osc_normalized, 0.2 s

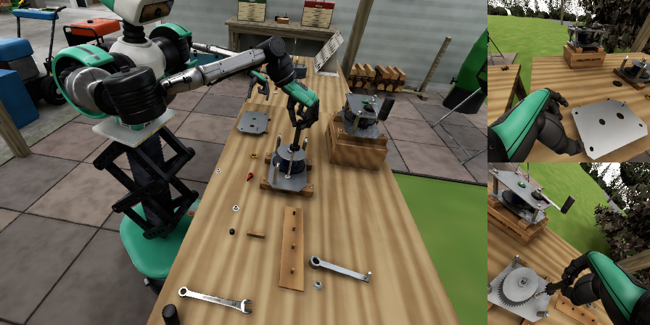R 610 -30 1100, 3 0 -100, 99 16 3, 7, tips 15 35 124, 24 57 125, 6 58 124, -10 43 56, -22 41 51. L 342 458 937, 11 -63 -77, -98 -17 0, 51, tips 15 -1 124, 15 -92 126, 6 -44 75, -10 -40 66, -21 -39 59. Base. Camera 662 -687 1447, -24 74 -62, 93 35 5

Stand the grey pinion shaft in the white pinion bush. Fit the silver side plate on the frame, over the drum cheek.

[-0.003, -0.001, -0.029, 0.000, 0.000, 0.000, 1.00, 0.000, 0.000, 0.000, 0.000, 0.000, 0.000, 0.000, 0.000, 0.000, 0.000, 0.000, 0.000, 0.000, 0.000, 0.000, 0.000, 0.000, 0.000, 0.000, 0.000, 0.000, -0.07, 0.000, 0.000, 0.000, 0.000, 0.000, 0.000, 0.000, 0.000, 0.000, 0.000, 0.000, 0.000, 0.000, 0.000, 0.000, 0.000, 0.000, 0.000]
